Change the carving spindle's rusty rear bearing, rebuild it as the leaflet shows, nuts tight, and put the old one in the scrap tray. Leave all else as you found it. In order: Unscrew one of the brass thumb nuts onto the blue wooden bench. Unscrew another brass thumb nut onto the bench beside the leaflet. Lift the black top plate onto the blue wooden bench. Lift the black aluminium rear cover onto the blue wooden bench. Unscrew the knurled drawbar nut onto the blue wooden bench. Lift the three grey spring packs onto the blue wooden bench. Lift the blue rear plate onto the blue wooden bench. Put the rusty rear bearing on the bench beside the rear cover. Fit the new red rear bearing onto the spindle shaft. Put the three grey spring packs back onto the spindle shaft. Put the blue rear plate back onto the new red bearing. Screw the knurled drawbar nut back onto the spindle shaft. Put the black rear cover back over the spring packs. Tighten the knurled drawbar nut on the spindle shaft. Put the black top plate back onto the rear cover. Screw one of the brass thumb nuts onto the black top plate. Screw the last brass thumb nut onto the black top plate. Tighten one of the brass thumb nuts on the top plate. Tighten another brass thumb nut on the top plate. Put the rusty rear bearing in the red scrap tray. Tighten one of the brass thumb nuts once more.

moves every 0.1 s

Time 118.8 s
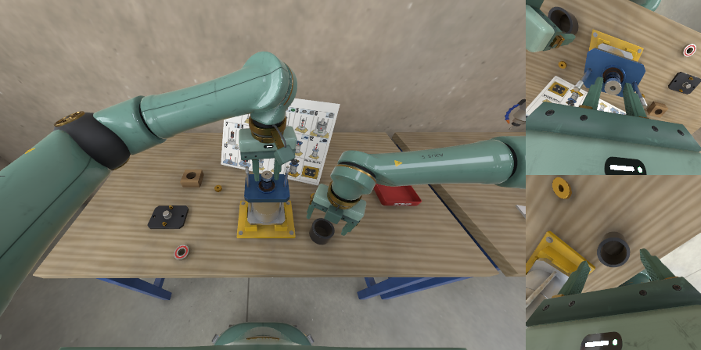C548 R547618309500600500587500450090e611538289 L504582323500600500400500503037e434543308 E500548

L500500499501555500500
L500500499501555500500
L500500499500556500500e504509499
L500500500500556500500e501502500
L500499500500556500500e500499500
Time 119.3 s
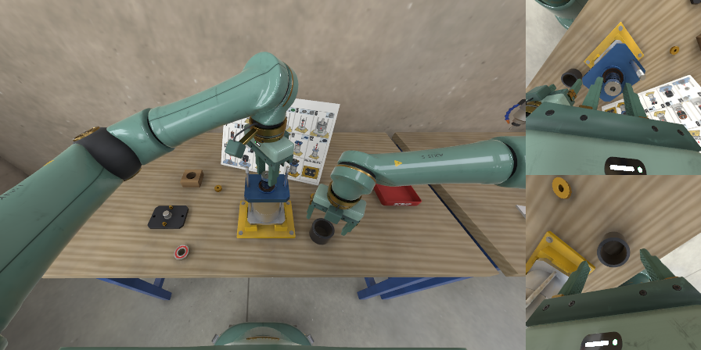C548 R547617309500600500587500450090e611538289 L504582323500600500452500587037e436549307 E500548

L500499499500555500500e499498500
L500499499500556500500
L499500500500551500500
L500500500500532500500
L500500499500512500463
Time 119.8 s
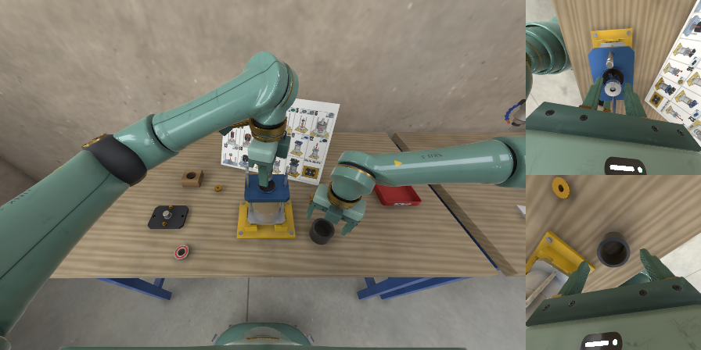C548 R547618309500600500587500450090e611538289 L504582323500600500530500595032e437552307 E500548

L500500499500502500500
L500500499500496500500
L500500499500477500500
L500500499500456500500
L500500500500446500500
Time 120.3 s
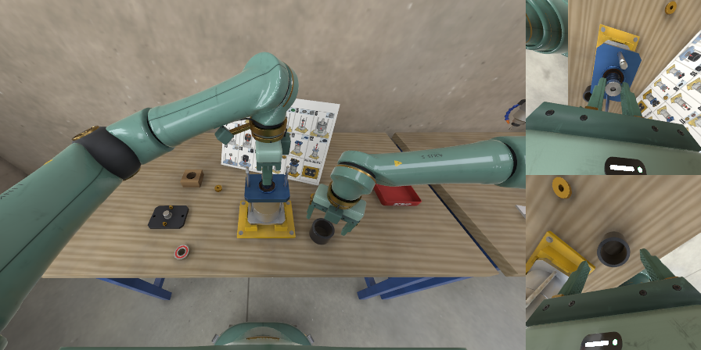C547 R547618309500600500587500450090e612538289 L504582323500600500487500599027e436548307 E500548

L500500500500444500500
L500500500500444500500
L500499500500445500500
L500499500500445501500
L500499500500445501500
